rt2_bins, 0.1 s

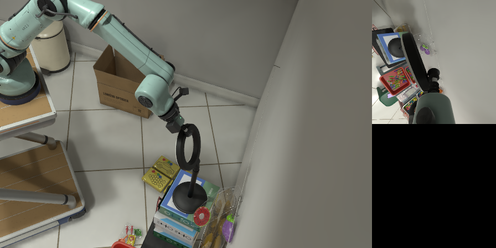R 723 -628 1148, 48 -47 -74, 53 -52 67, 40. Camera 330 -1200 2125, 33 50 -80, 89 -44 9

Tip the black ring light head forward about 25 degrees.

0 127 129 128 127 127 128 0
